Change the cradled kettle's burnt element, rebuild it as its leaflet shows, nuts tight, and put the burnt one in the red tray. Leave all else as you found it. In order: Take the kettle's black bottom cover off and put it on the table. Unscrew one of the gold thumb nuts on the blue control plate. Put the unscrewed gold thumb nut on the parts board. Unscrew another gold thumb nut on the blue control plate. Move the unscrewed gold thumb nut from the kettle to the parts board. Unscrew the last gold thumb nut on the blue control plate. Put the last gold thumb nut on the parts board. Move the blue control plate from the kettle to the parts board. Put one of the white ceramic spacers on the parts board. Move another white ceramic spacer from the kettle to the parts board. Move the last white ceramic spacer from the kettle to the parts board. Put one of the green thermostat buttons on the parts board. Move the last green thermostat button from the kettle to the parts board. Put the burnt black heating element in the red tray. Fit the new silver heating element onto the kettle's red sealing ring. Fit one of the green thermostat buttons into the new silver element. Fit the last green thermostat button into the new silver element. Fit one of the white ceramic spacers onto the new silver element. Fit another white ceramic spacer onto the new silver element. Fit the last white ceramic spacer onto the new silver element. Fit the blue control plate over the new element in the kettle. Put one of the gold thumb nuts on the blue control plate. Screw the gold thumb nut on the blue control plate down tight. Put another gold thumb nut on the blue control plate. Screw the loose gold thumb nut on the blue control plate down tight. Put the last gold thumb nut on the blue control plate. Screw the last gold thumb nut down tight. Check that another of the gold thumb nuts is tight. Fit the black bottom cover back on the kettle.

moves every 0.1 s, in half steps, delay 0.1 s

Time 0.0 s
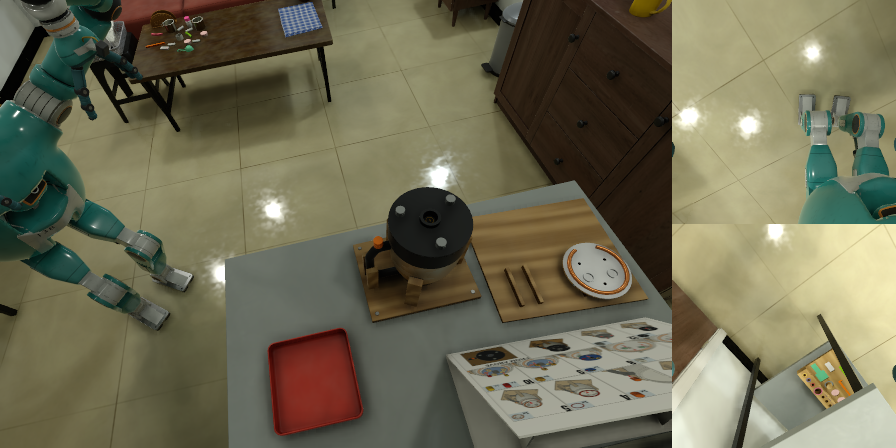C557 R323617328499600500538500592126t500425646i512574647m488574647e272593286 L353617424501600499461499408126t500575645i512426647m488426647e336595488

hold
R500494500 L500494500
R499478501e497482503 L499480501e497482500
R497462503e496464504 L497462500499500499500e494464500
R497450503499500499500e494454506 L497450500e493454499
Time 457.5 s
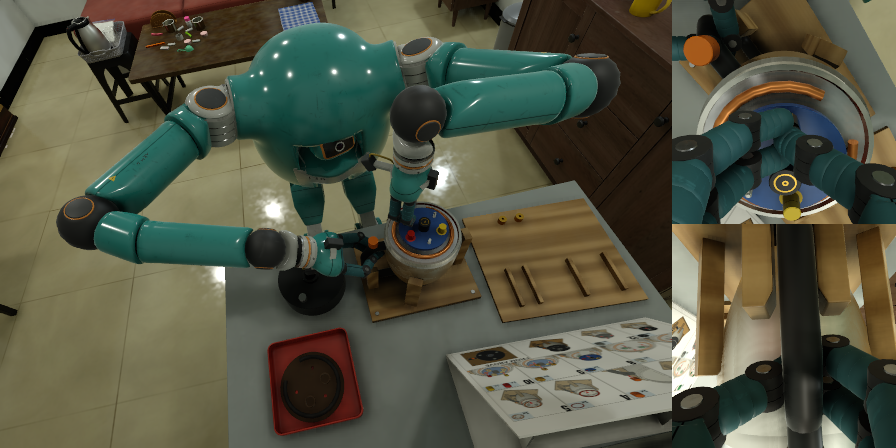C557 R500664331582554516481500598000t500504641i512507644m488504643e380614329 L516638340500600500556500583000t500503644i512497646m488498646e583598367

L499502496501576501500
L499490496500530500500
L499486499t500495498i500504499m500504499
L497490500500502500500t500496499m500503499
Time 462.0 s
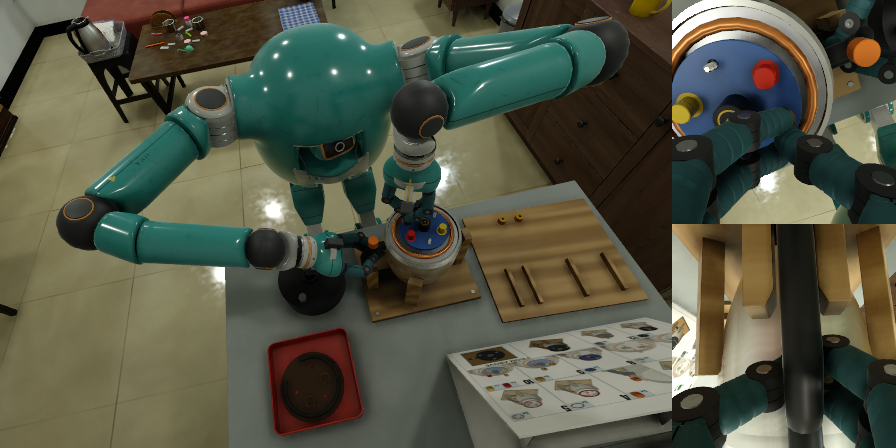C557 R500664331582554516481500598000t500505640i512507644m488504643e380614329 L516636340500600501401499515000t500503645i512496646m488497646e582586372

L499500501499380499500e496476513
L497498500499382499500
L497498500499382499500t500495498i500505498m500504498
L497500500501382499500t500494498m500505498e493476513
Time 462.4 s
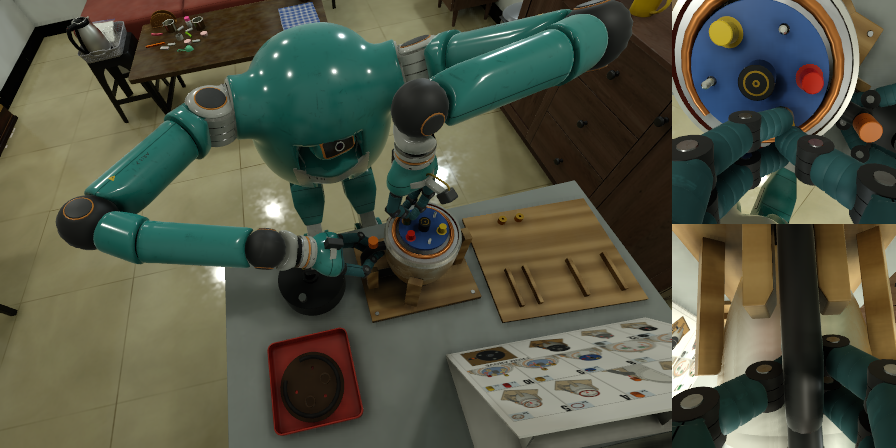C557 R500664331582554516481500598000t500505640i512507644m488504643e380614329 L516636340500600499434499425000t500504644i512497646m488497646e582580376

L497500500501382499500
L497500500499382499500t500496498i500503498m500503498
L497500500499382499500t500498499i500502499m500502499e491476514
L497498500500382500500
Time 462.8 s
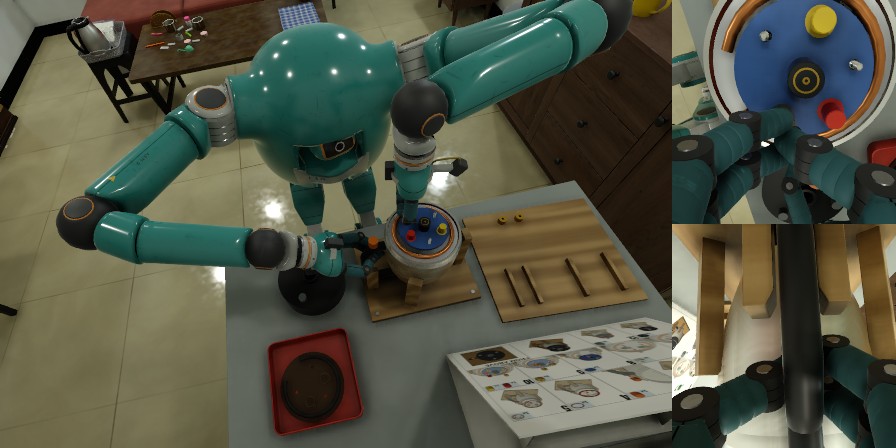C557 R500664331582554516481500598000t500505640i512507644m488504643e380614329 L516636340500600500517500401000t500503645i512497646m488497646e580575379

L497498500500380500500t500496498i500504498m500504498
L497500500500380497500e489474514
L497500500500384497500
L497498500500386500500t500495498e494490506
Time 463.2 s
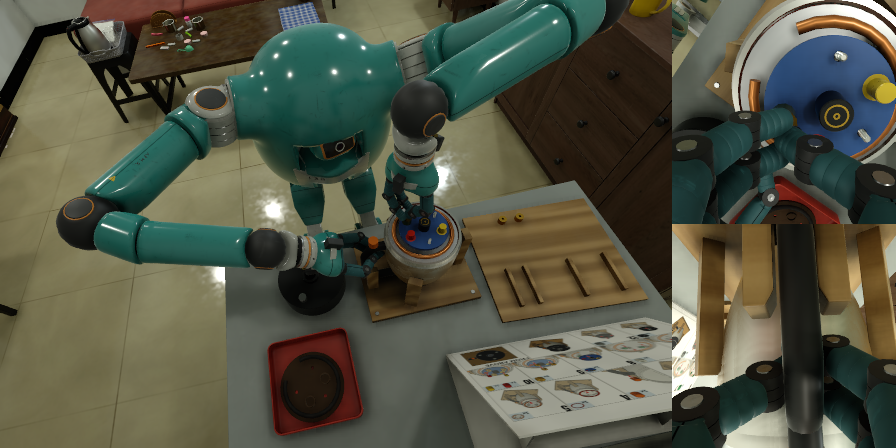C557 R500664331582554516481500598000t500505640i512507644m488504643e380614329 L516636340500600500581500442000t500503645i512497646m488497646e578571381

L497502500500386500500i500504498m500504498
L499510501500382497500
L497514500500404497500t500496498
L497516500500450500500m500504499
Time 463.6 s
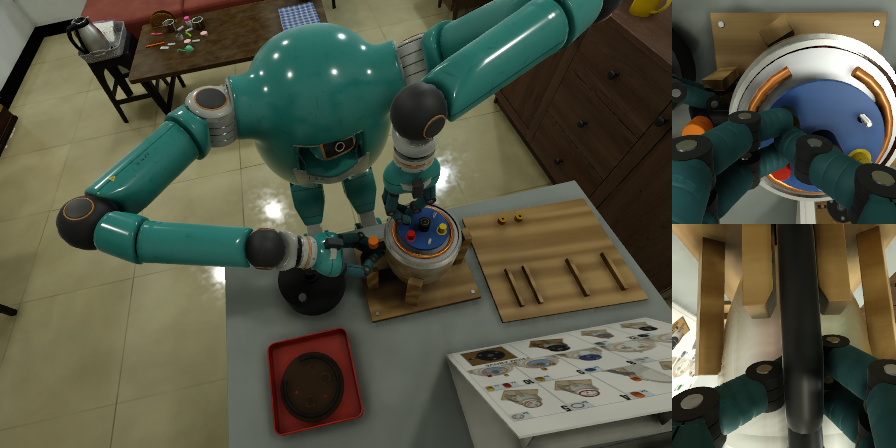C557 R500664331582554516481500598000t500505640i512507644m488504643e380614329 L516637340500600500597500523000t500503645i512497646m488497646e577568382

L497514500500508500500
L497514503500568500500t500495497i500505498m500505498
L499516501501606501500t500494497e521544476
L499516501501620501500t500493497i500506498m500506497
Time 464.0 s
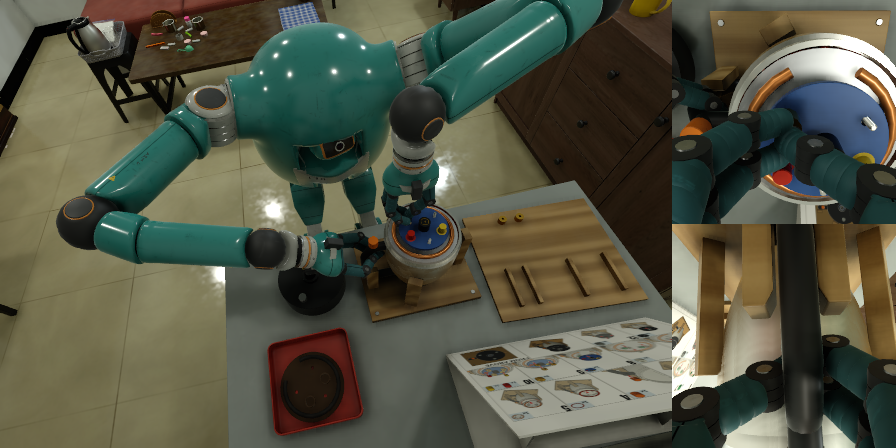C557 R500664331582554516481500598000t500505640i512507644m488504643e380614329 L516638340500600499600500503000t500503644i512497646m488497646e577569382

L500516500501622501500t500491496i500507497m500507496
L499516499501622499500
L499514499501622499500m500507497e507524485
L499514499500622500500e507524487
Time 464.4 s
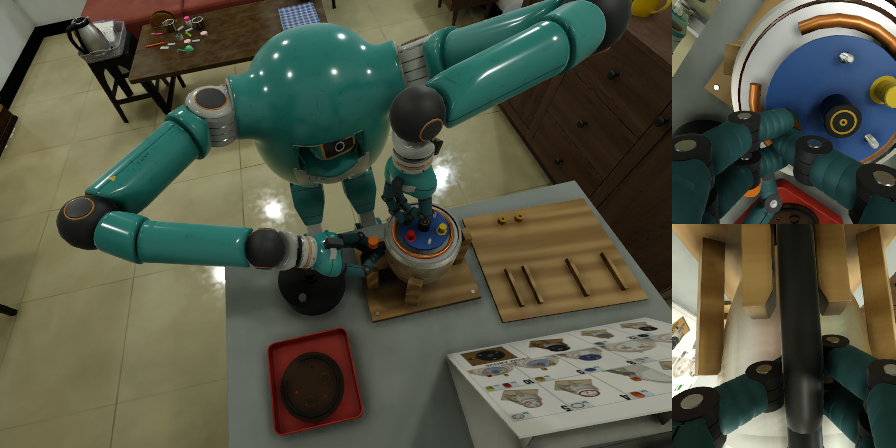C557 R500664331582554516481500598000t500505640i512507644m488504643e380614329 L516638340500600500566500424000t500502644i512497645m488497646e580577378

L500514497501622501500e510528487
L500514497501622501500e509528486
L499514496500620500500e507528485
L499514496500620500500e504528484
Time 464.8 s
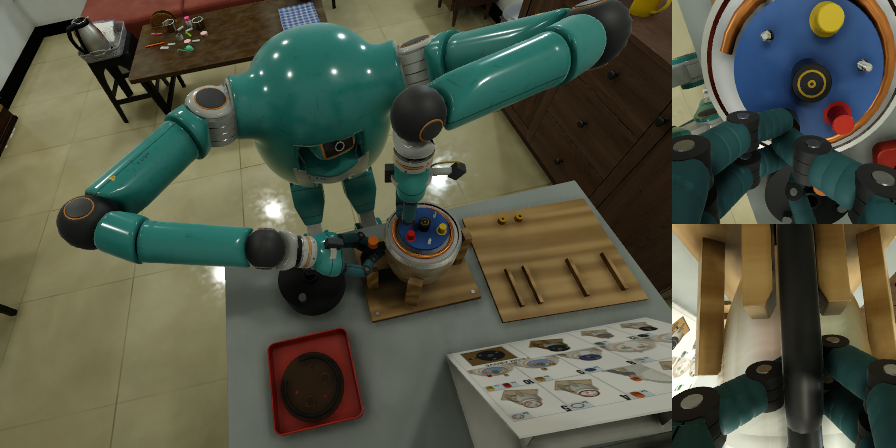C557 R500664331582554516481500598000t500505640i512507644m488504643e380614329 L516638341500600500472500404000t500502643i512496645m488497646e582582375

L499514496500622500500e506528486
L499514496501622501500e503522489
L497514494501622501500e503518492
L497514494501620501500e503522489
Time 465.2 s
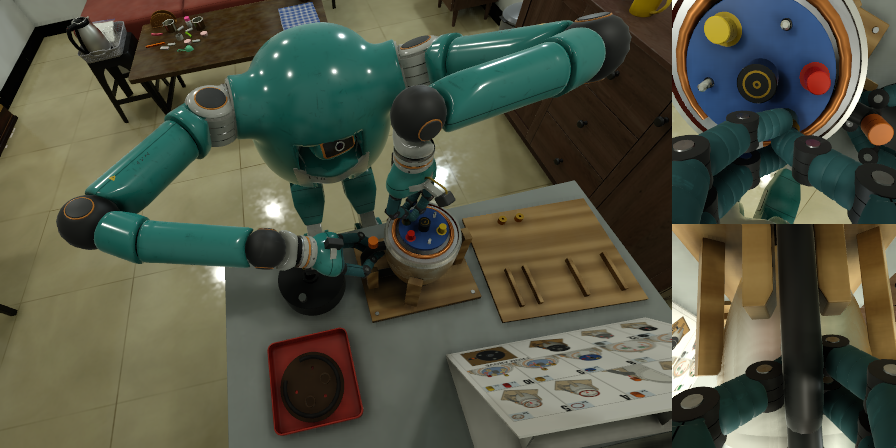C557 R500664331582554516481500598000t500505640i512507644m488504643e380614329 L516638341500600500412500452000t500501643i512496645m488497646e583585373

L497514494500620500500e504526487
Rt500526479 L496514493501622501500e503526486
Ri500478487 L494514494501622501500e503528486
L494514494501620501500e503530486
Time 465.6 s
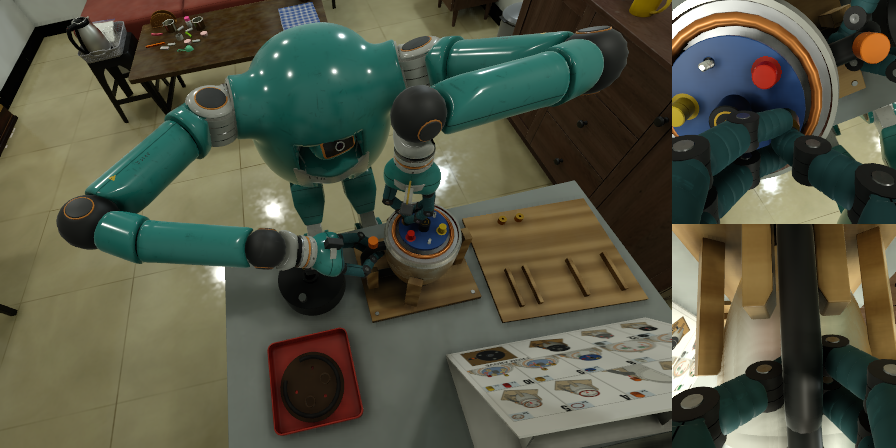C557 R500664331582554516481500598000t500505641i512507644m488504643e380614329 L516638341500600500407500538000t500502643i512497645m488497646e583589371

L494512494501622501500e500528486
L493512496501622501500e500528486
L493512496501622501500e500528486
L493512496501622501500t500493497e500530486
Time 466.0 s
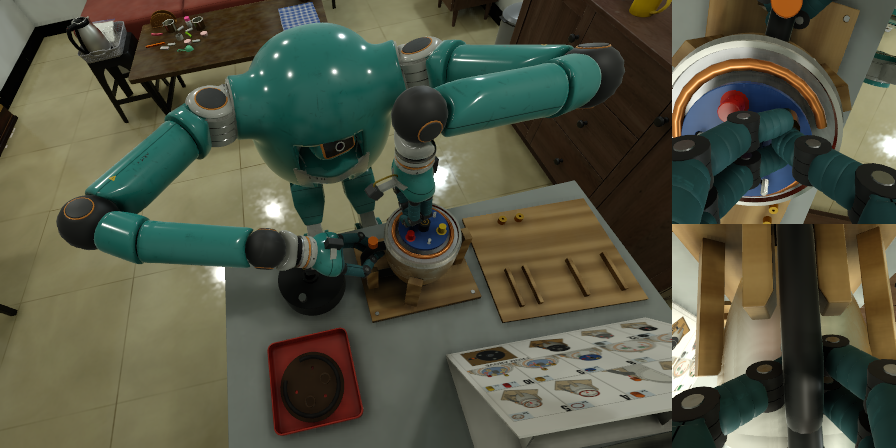C557 R501664331582554516481500598000t500505640i512507644m488504643e380614329 L517638340500600500471500596000t500502643i512497645m488497646e584594369

L493512499501622501500i500507498e500526489
L493512499500620500500e499528487
L493512499500622500500t500493497m500507497e499528487
L494512500503622500500t500494497i500505498m500506497e497530486
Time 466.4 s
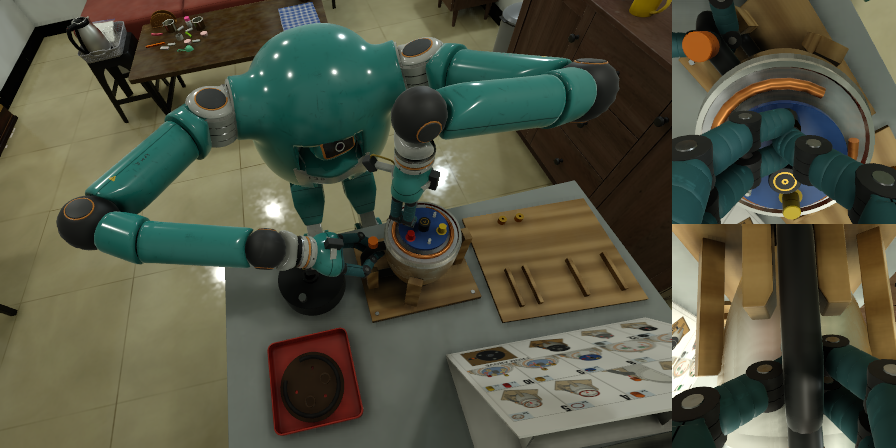C557 R500664331582554516481500598000t500505640i512507644m488504643e380614329 L516638340500600499565501576000t500502644i512498645m488497646e583600366

L494506500503600500500t500495498m500505498e499522490
L496494501500552500500
L497486500500516500500t500494497
L497488500t500495498i500504499m500505498
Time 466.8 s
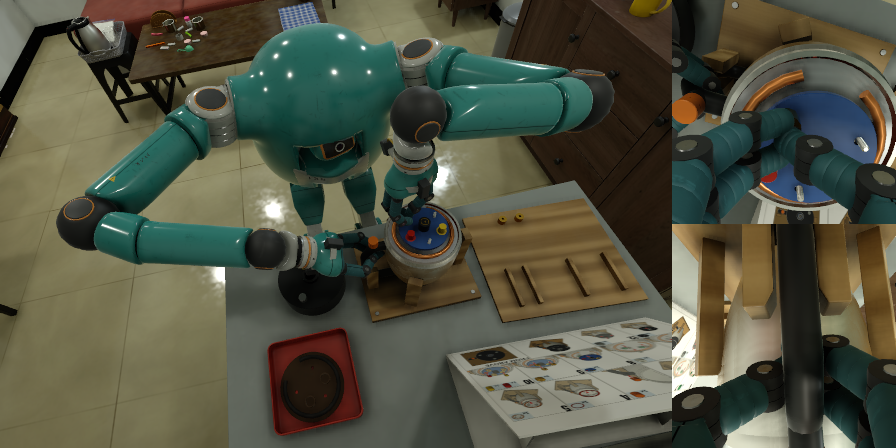C557 R500664331582554516481500598000t500505640i512507644m488504643e380614329 L516637340500600500591500541000t500503644i512497646m488497646e583602365

Lm500504498
hold
Lt500497499i500503499m500503499
Lt500498499i500502499m500502499
hold
L497498500500482500500t500498499
L499496501499436499500
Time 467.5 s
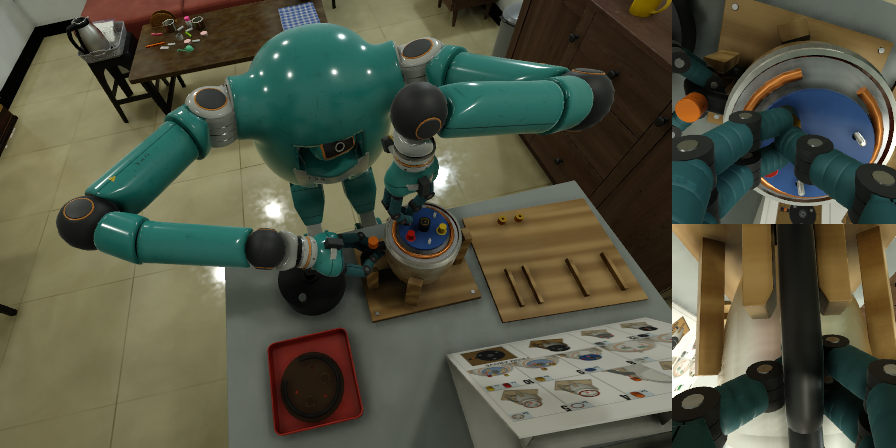C557 R500664331582554516481500598000t500505640i512507644m488504643e380614329 L516637340500600500591500541000t500503645i512497646m488497646e583601365

L499494501499398499500t500497499i500503499e503476511
L499496501500384500500
L497498500500382500500e501474513
L497500500501382499500t500498499i500502499m500502499
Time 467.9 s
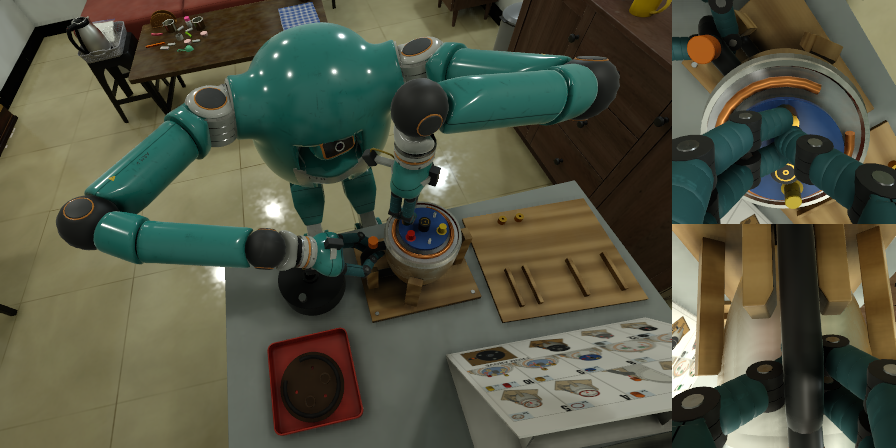C557 R501664331582554516481500598000t500505640i512507644m488504643e380614329 L516636340500600500539500592000t500503645i512497646m488497646e583597367

L497498500500382497500t500499499
L497500500499382499500e503476514
L497500500499380499500t500497499
L499500501500380500500t500496498i500503498m500504498
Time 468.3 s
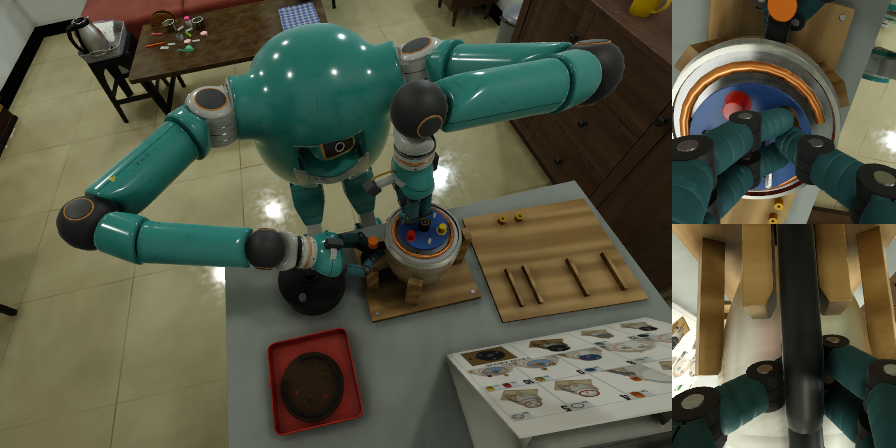C557 R500664331582554516481500598000t500505640i512507644m488504643e380614329 L516636340500600500444500583000t500504645i512497646m488497646e583591370

L497500500500382500500e500476514
L497498500499382499500i500503499m500503499
L497498500499382499500t500495498i500504498m500504498
L497500500499380499500i500505498e498478513
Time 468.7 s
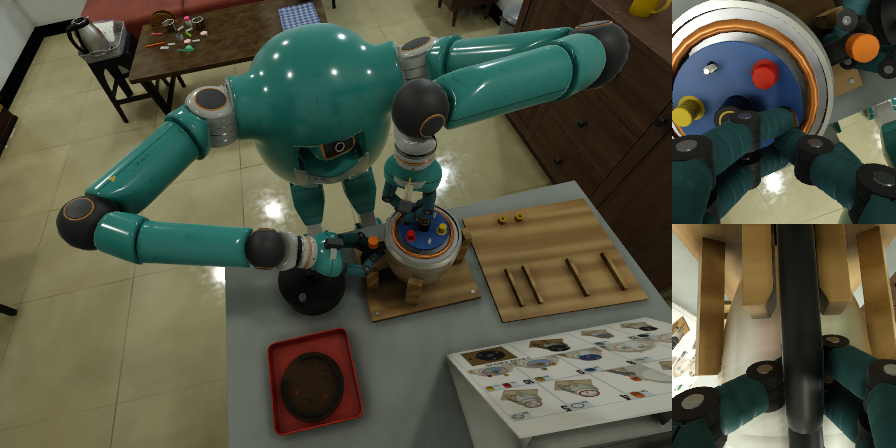C557 R500664331582554516481500598000t500505640i512507644m488504643e380614329 L516636340500600500400500509000t500503644i512497646m488497646e583586373

L497500500499380499500i500504498
L497500500500382500500t500496498
L497500500500382500500i500503499m500503499e496478513
L497498500501382499500
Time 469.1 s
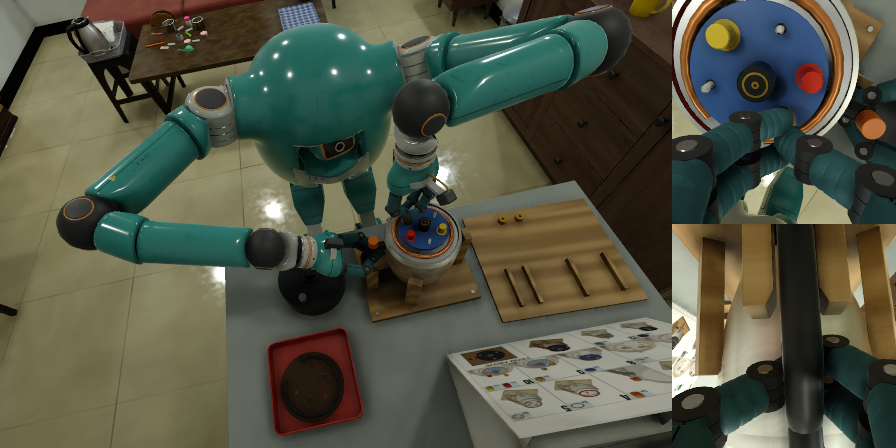C557 R501664331582554516481500598000t500505640i512507644m488504643e380614329 L516636340499600500423499436000t500503644i512497646m488497646e583583374

L496498501500382497500m500504498
L497500500500382497500m500503498e493476513
L497500500499382499500
L499500501499382499500i500504498m500504498
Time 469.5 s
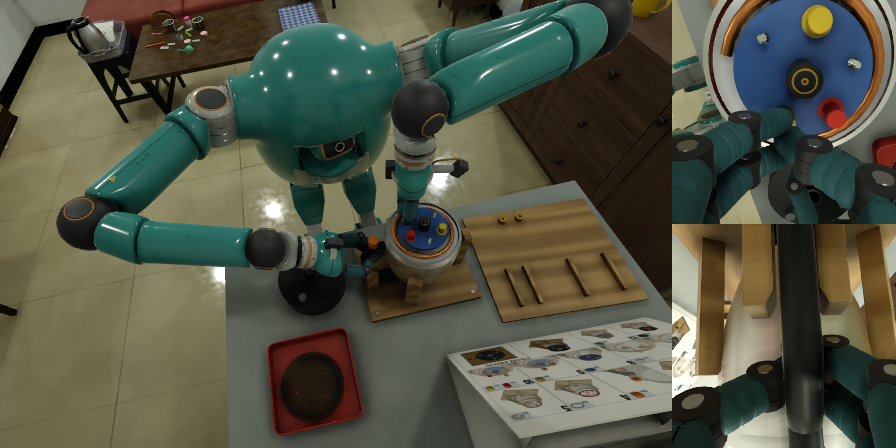C557 R500664331582554516481500598000t500505640i512507644m488504643e380614329 L516636340500600500513500401000t500503644i512497646m488497646e581577378

L499500501500382500500e491476514
L497498500500382500500t500495498i500505498
L496498501500382497500m500505498
L497500500500382497500e487474513
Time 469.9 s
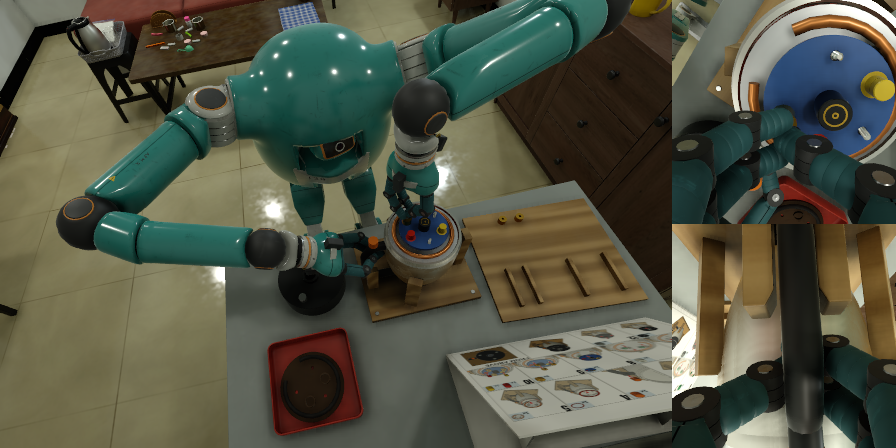C557 R501664331582554516481500598000t500505640i512507644m488504643e380614329 L516636340500600500585500447000t500503644i512497646m488497646e579572381

L497502500499382499500t500496498i500504498m500504498
L497508500500382500500t500497499i500503499m500503499
L497514500500400500500e487482510
L497516500500446500500
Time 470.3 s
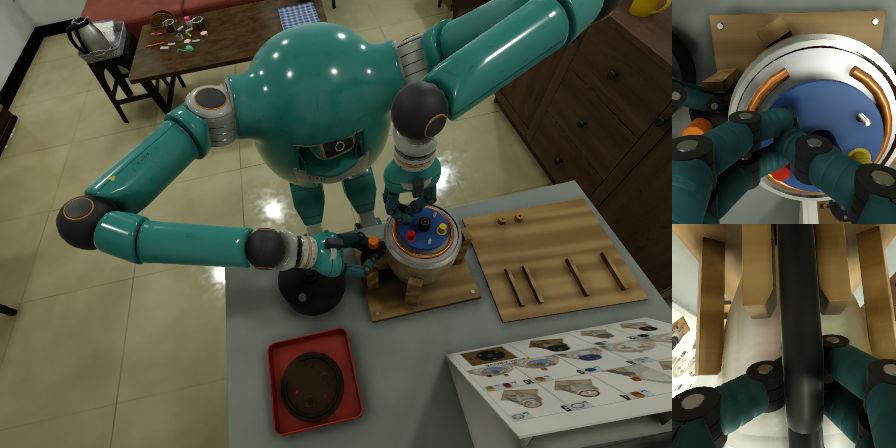C557 R501664331582554516481500598000t500505640i512507644m488504643e380614329 L516637340500600500598500520000t500503645i512497646m488497646e577568382

L496514501500502500500t500498499i500502499m500502499
L499514501500562500500e517534480
L499516501500604500500i500502499m500503499
L500514500503618500500t500495498i500504498m500504498
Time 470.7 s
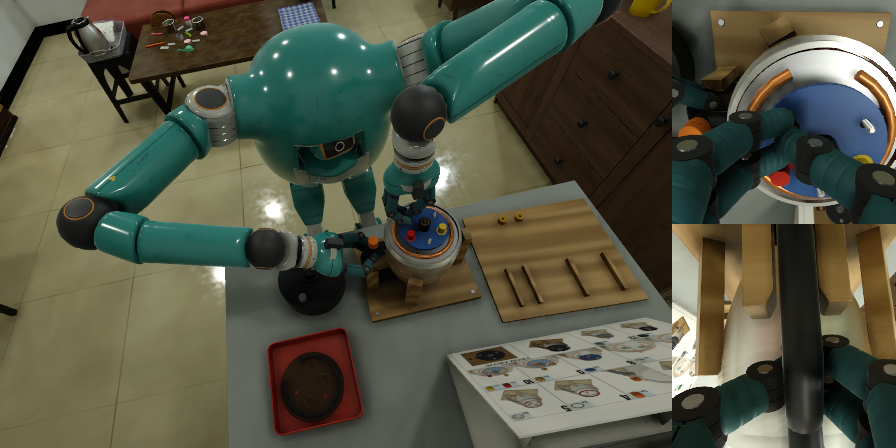C557 R501664331582554516481500598000t500505640i512507644m488504643e380614329 L516638340500600499600500494000t500503644i512497646m488497646e578571381

L499514499501620499500t500494497i500505498m500505498
L499514499500622500500
L500514500501622501500t500493497i500507498m500507498e511528486
L500514497503620500500t500496499i500504499m500504499e507522487
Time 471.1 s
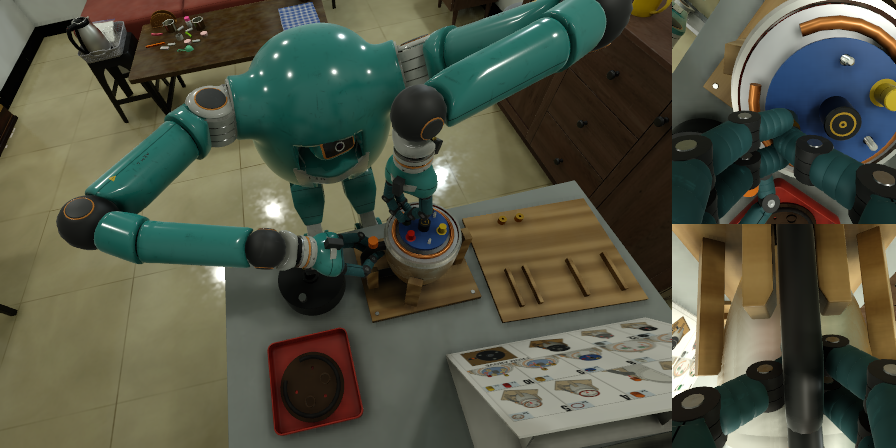C557 R500664331582554516481500598000t500505640i512507644m488504643e380614329 L516638341499600499558500419000t500503644i512497646m488497646e581577378

L500514497501620499500e506524486
L500514497500622500500t500498499i500502499m500502499e507528485
L500514497500622500500e509528486
L500514497500622500500i500503499e506526486
